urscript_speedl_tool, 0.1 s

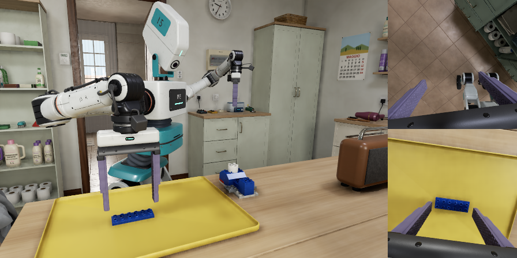R -143 264 513, 0 100 0, -93 0 -37, 100. L 232 98 1343, 0 100 -1, -17 -1 -99, 128. Base. Camera 315, 0 18 98, 100 -1 0

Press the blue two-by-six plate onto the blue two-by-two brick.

speedl(in_tool([0.000, 0.000, 0.000, 0.00, 0.00, 0.00]), a=5) # right
rq_move(57) # right
speedl(in_tool([0.000, 0.000, 0.000, 0.00, 0.00, 0.00]), a=5) # left
rq_move(0) # left
set_base([0.000, 0.000, 0.00])
